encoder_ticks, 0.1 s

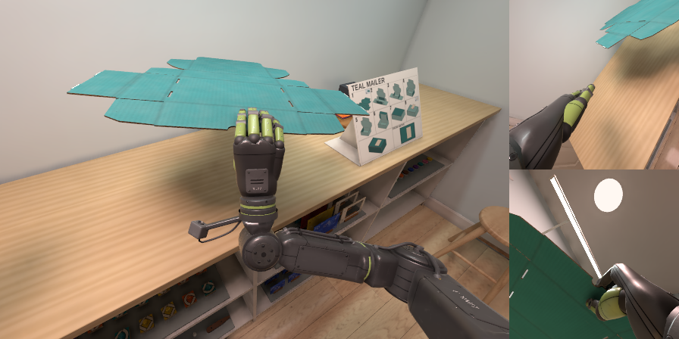R joints 48 21 -72 118 91 75 -97, 466 -21 1205, 95 -4 31, -31 1 95, 0, tips 15 39 124, 20 51 126, 4 50 126, -13 49 121, -28 50 109. L joints 48 110 -3 113 111 -89 21, 301 423 1231, 0 -1 -100, -100 0 0, 28, tips 56 -104 75, 26 -141 101, 5 -153 103, -17 -145 97, -39 -121 88. Torso joints 410. Base. Head -6 40. Camera 107 -1 1389, 76 -8 -64, -10 -100 1
2597,2291,1231,3390,3088,2896,939,0,15,39,124,20,51,126,4,50,126,-13,49,121,-28,50,109,2591,3302,2012,3335,3316,1030,2283,28,56,-104,75,26,-141,101,5,-153,103,-17,-145,97,-39,-121,88,410,0,0,2048,1984,2503

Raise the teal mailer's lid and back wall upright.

2596,2295,1231,3392,3083,2898,943,1,18,70,108,19,30,116,5,42,121,-12,47,120,-28,50,109,2591,3305,2017,3340,3319,1030,2288,28,56,-104,75,27,-144,96,5,-154,102,-18,-146,97,-40,-123,85,410,4,13,2025,1983,2503
